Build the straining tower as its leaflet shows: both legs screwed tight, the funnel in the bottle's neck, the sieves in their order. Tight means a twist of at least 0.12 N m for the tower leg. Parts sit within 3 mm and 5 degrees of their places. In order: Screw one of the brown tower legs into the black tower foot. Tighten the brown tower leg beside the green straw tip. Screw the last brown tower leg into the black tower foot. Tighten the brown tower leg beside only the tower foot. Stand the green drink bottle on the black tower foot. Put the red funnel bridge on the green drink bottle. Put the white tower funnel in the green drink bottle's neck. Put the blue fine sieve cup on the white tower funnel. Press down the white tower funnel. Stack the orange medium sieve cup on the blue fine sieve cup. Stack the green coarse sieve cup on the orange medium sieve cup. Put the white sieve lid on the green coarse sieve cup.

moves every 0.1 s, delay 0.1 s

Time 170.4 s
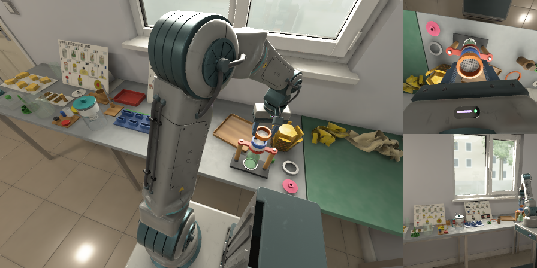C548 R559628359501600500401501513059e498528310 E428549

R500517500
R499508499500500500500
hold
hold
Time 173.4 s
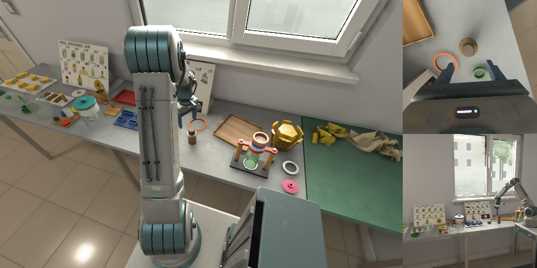C548 R478656405500600500430500429078e475542338 E428549

R461525521501487500500
R474518514500492500500
R486510508501496500500
R493504504501498501500
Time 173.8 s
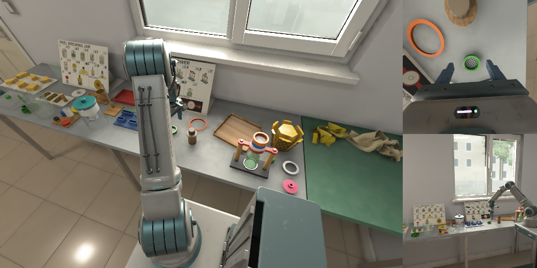C549 R464665413501600500442500419078e470549346 E428549

hold
hold
R500500500
hold
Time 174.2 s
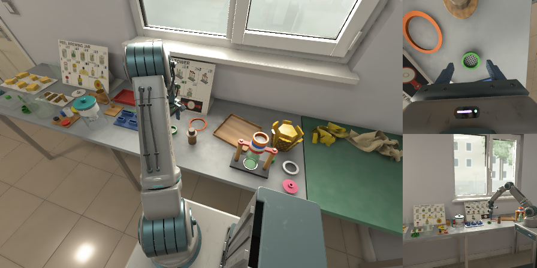C548 R463666413500600501443501418078e470550346 E428549

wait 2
R496512501500500500494
R492524503
R490533504
R492533504
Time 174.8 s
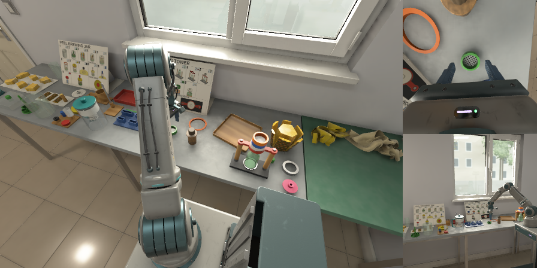C549 R461672414500600500443500418072e468554350 E428549

R496527502
R499519501
R500509500500499500500
hold
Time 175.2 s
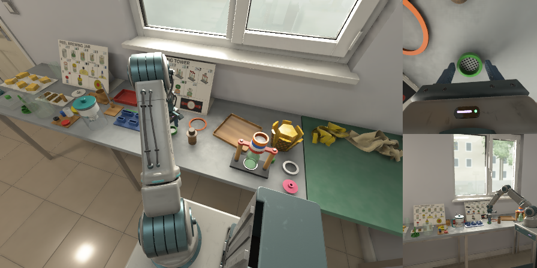C548 R459682415500600500443500418072e467560354 E428549

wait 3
R500500500500500500460
R500500500500500500460
R500500500500500500460
hold
hold
